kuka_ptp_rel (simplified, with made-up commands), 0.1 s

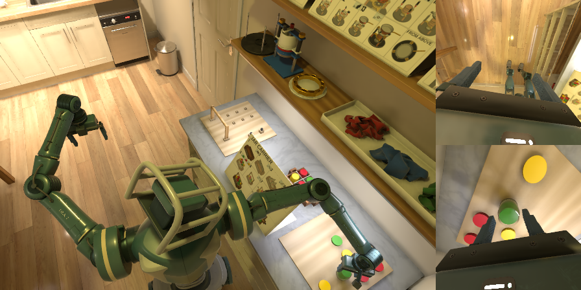R joints 116 88 85 76 84 70 52, -223 -643 78, -1 0 -100, 58 82 -1, 58. L joints 114 35 -85 65 100 -115 33, 530 262 418, 0 0 -100, 0 -100 0, 110. Torso joints 473. Base. Camera -290 -24 1274, 58 -20 -79, -31 -95 1

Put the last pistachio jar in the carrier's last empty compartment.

R: GRIP(30.0)
